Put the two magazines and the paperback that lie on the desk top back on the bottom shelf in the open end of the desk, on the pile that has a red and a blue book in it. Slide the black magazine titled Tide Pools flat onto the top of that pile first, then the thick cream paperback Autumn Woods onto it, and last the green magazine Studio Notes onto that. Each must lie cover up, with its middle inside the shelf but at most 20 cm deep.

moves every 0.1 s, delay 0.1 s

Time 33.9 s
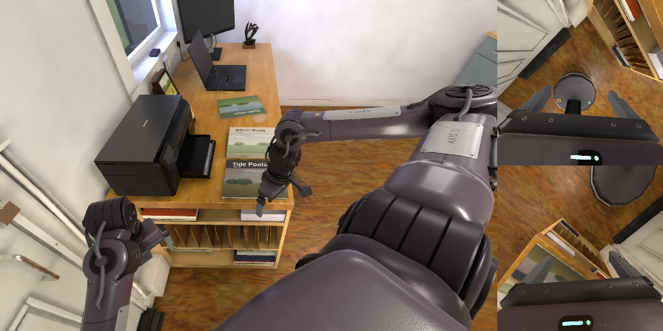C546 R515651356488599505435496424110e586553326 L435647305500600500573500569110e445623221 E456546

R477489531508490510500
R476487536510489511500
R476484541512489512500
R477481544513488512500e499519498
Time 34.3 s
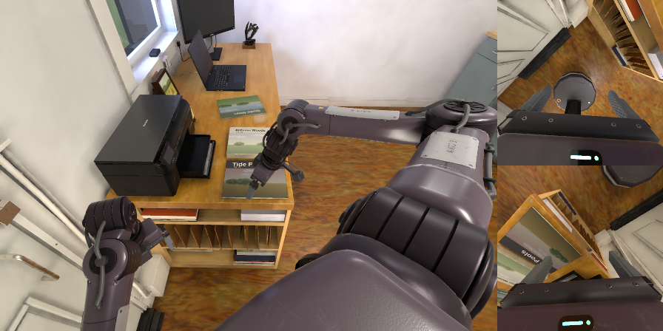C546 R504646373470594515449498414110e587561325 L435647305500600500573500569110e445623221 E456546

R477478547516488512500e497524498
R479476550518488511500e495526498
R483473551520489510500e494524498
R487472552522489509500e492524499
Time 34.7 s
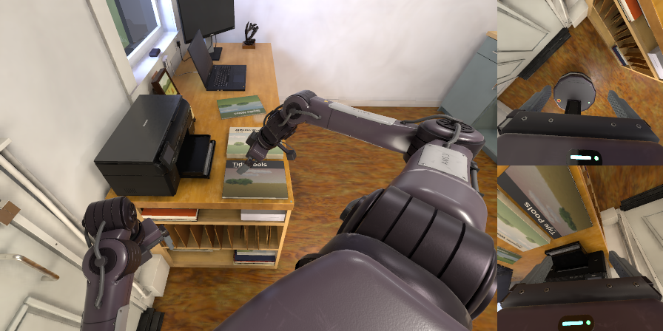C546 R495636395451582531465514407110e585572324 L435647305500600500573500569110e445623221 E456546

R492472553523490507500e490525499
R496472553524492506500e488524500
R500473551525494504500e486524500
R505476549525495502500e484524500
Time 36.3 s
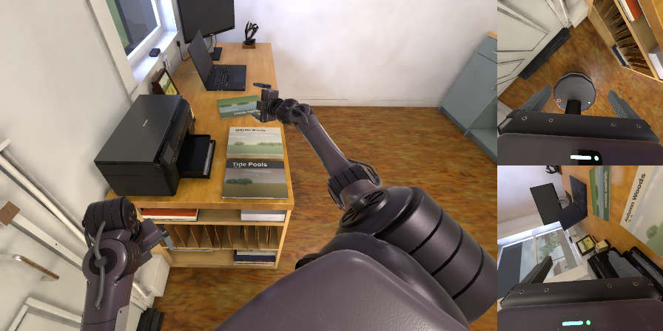C546 R506623460455527585501596471110e555601326 L435647305500600500573500569110e445623220 E456546

R502510505505502492500e483503503
R501508503504502494500e485502502
R500506501503502495500e488500502
R499505500502501496500e491499503
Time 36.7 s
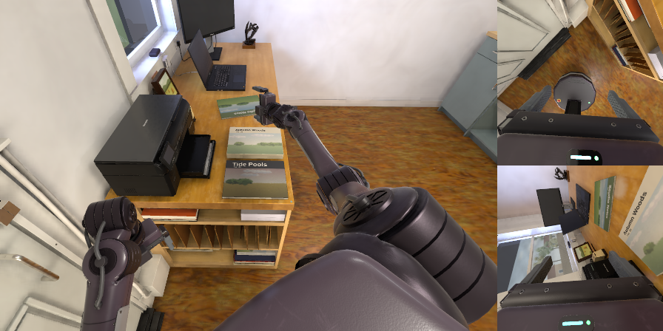C546 R507627462460526588509597476110e550602326 L436647305500600500573500569110e445623220 E456546

R500503499e493499503
R500501498501500499500
hold
hold
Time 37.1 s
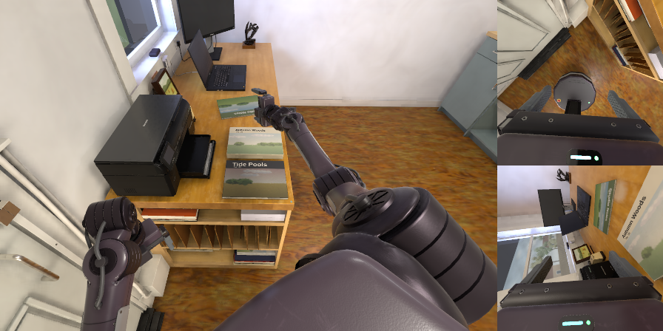C546 R507628462460526588511597477110e549602326 L436647305500600500573500569110e445623220 E456546

hold
hold
R500497497
R500496496
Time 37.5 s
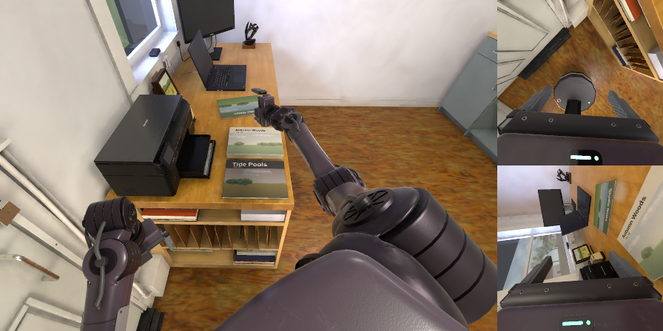C546 R507628462460526588511597477110e549603326 L436647305500600500573500569110e445623220 E456546

hold
R500498497
hold
hold
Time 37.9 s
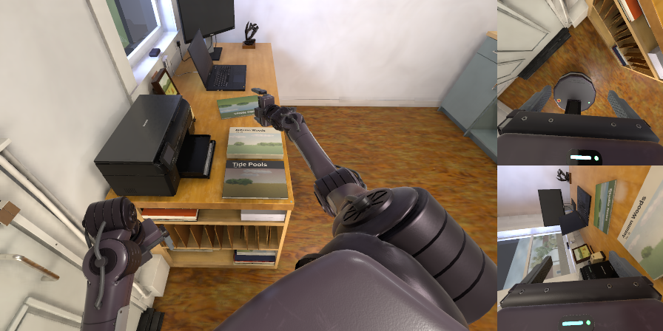C546 R507628462460526588511597477110e550603325 L436647305500600500573500569110e445623220 E456546

hold
R500501498e497502503 L500503498e500503503
R500507498e497508503 L500508498e500509503
R500514498e497514502 L500515499e500515503
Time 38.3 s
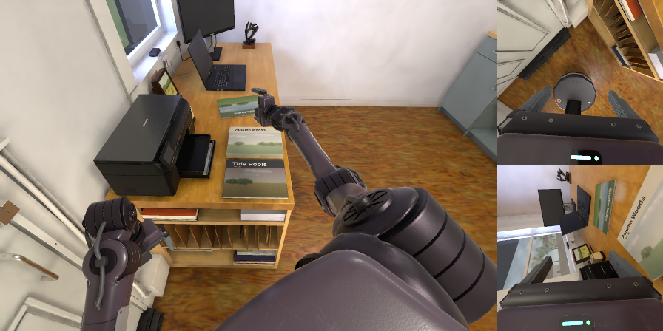C546 R507628462460526588511597477110e549603326 L436647305500600500573500569110e445623221 E456546

R500520498e497517502 L500520499e500519502
R500524498e496519503 L500525499e501520501
R500523498e496519503 L500525498e501520501
R500520498e497518502 L500521498e500520502
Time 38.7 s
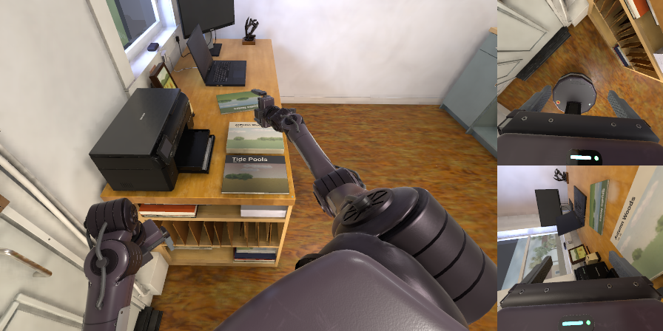C546 R507629462460526588511597477110e549603325 L436649305500600500573500569110e445623220 E456546

R500518498e498518502 L500518499e499519503
R501517498e498518502 L500519499e499519503
R501518498e497518502 L500519499e500519502
R500518498e497518502 L500519498e500519502
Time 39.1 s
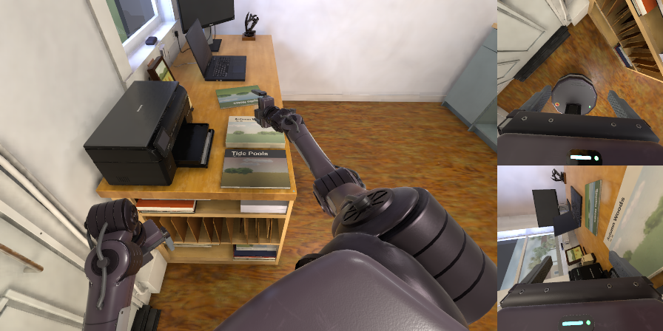C546 R507629462460526588511597477110e549603326 L436648305500600500573500569110e445623220 E456546

R499518498e498518502 L500519498e500519502
R500518498e498518502 L500519499e500519502
R500517498e498518502 L500519499e500519503
R500518498e497519502 L500519499e500519502
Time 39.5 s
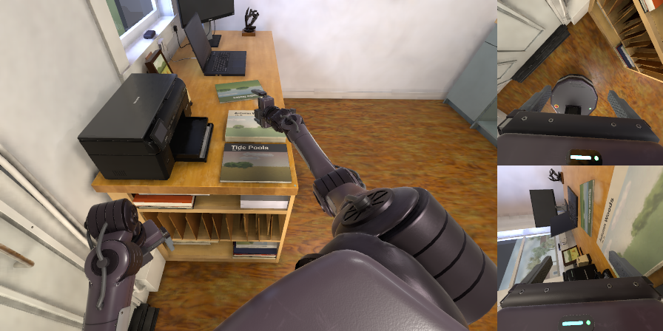C546 R507629462460526588511597477110e549602326 L436648305500600500573500569110e445622220 E456546

R500518498e498519502 L500519498e500519502
R500515498e499519502 L500515499e500519503
R501508498e499514502 L500509499e499514504
hold
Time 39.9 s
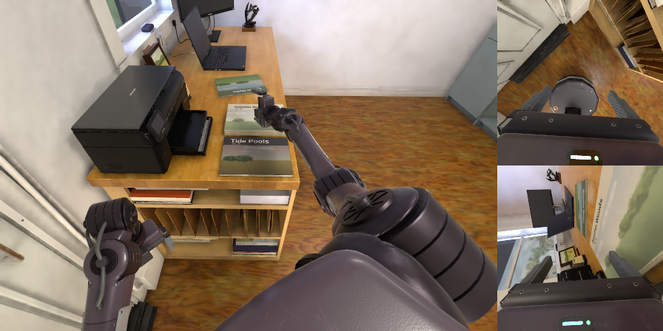C546 R507627462460526588511597477110e549603325 L436646305500600500573500569110e445623221 E456546

hold
hold
hold
hold
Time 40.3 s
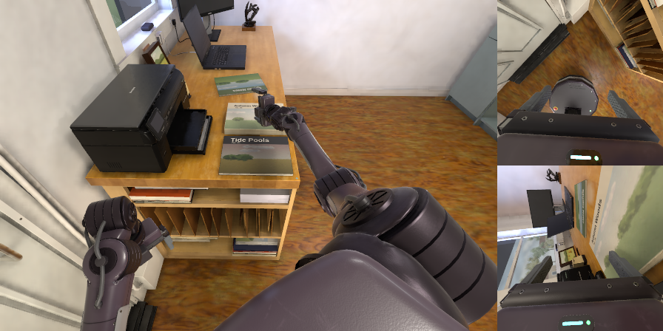C546 R507628462460526588511597477110e549603326 L436647305500600500573500569110e445623221 E456546

R499507498
R499514498
R500517499
R500517499
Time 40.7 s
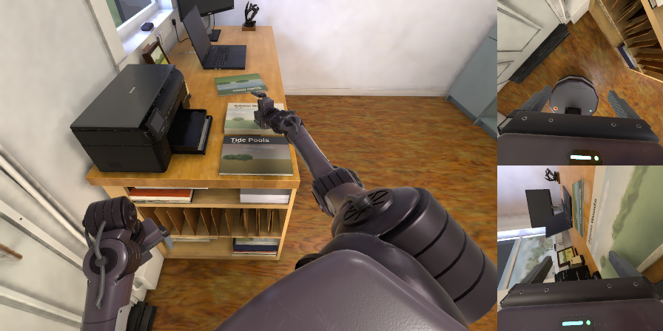C546 R507633462460526588511597477110e548603326 L436647305500600500573500569110e445623221 E456546

R500517498
R500516496
R499518482
R498518465497499499500
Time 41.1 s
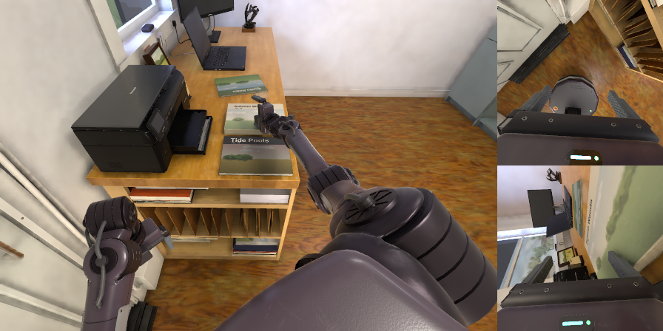C546 R507635459460521589509598481107e547604326 L436647306500600500573500569110e445623222 E456546

R498518452
R498518449495498498500
R497518449494497498500
R497518452494497499500
